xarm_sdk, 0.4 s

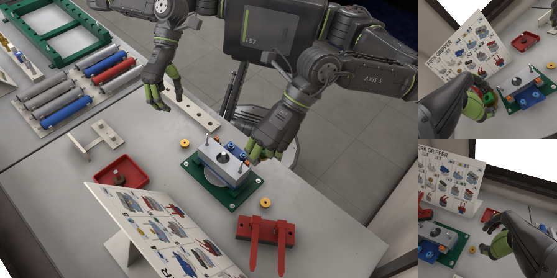R 456 -161 166, 18 40 -90, 91 -42 0, 29, tips 15 25 124, 24 69 125, 7 69 125, -10 40 66, -22 39 60. L 519 92 165, -1 0 -100, -91 42 1, 35, tips 15 -21 124, 24 -71 125, 6 -71 125, -10 -42 56, -22 -42 51. Base. Camera 931 105 757, -55 -19 -81, -34 94 1
right.set_servo_cartesian([455.7, -161.4, 166.1, -179.8, -26.0, 65.2])
right.set_gripper_position(259)
right.move_thumb(14.9, 24.7, 124.2)
right.move_index(24.1, 68.8, 125.1)
right.move_middle(6.6, 69.0, 125.3)
right.move_ring(-9.7, 40.3, 65.8)
right.move_little(-21.5, 39.1, 59.7)
left.set_servo_cartesian([519.0, 92.0, 165.3, 179.3, -0.2, -114.8])
left.set_gripper_position(310)
left.move_thumb(14.8, -20.8, 124.2)
left.move_index(24.0, -70.7, 125.2)
left.move_middle(6.4, -70.8, 124.7)
left.move_ring(-10.4, -42.4, 55.8)
left.move_little(-22.1, -42.2, 51.1)
base.move(0.0, 0.0, 0.0)

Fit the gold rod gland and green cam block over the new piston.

right.set_servo_cartesian([455.7, -161.6, 166.3, -179.8, -26.0, 65.2])
right.set_gripper_position(260)
right.move_thumb(15.3, 24.0, 124.1)
right.move_index(24.1, 68.7, 125.1)
right.move_middle(6.6, 68.9, 125.2)
right.move_ring(-9.7, 40.4, 65.0)
right.move_little(-21.4, 39.1, 59.8)
left.set_servo_cartesian([519.3, 20.3, 166.0, 179.5, -0.2, -114.8])
left.set_gripper_position(178)
left.move_thumb(15.9, -36.5, 120.8)
left.move_index(23.0, -62.7, 123.6)
left.move_middle(6.2, -64.4, 122.9)
left.move_ring(-10.6, -42.7, 55.5)
left.move_little(-21.7, -42.2, 51.0)
base.move(-0.1, 0.0, 0.0)
